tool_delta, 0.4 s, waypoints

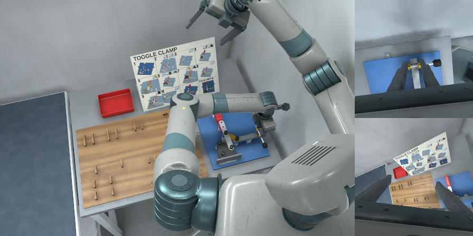R 93 735 777, -39 87 29, 88 45 -14, 128. L 376 1208 638, 15 99 4, 25 0 -97, 37. Camera 1292, -1 86 51, 100 1 0

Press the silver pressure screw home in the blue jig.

R500500500 L498500507500500500463
